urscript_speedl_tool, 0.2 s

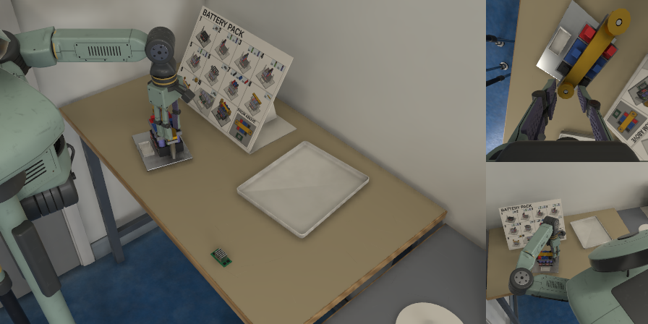R -194 810 1051, 0 100 0, 52 0 85, 38. Base. Camera 925, 0 67 75, 100 0 0

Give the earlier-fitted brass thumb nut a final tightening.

speedl(in_tool([-0.002, 0.001, 0.001, 0.01, 0.02, -0.05]), a=5)
rq_move(174)
set_base([0.000, 0.000, 0.00])
